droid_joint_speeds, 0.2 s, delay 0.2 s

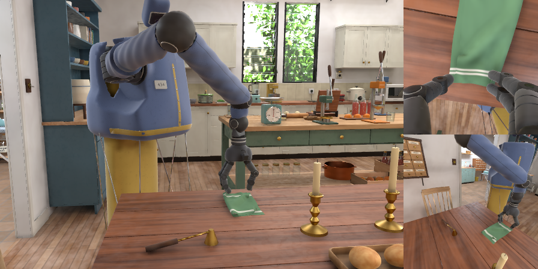R joints 101 22 -123 120 -60 -5 -47, 587 -41 38, 1 0 -100, -63 -77 -1, 70, tips 0 -47 177, 15 45 178, -15 46 178. Torso joints 682. Camera 1307 -1169 464, -62 77 -16, 78 63 0

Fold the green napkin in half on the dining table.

[0.06, 0.22, 0.02, -0.09, -0.05, 0.10, 0.78, 0.55, 0.000, -0.007, -0.001, 0.000, 0.006, -0.001, 0.000, 0.005, -0.001, 0.003]
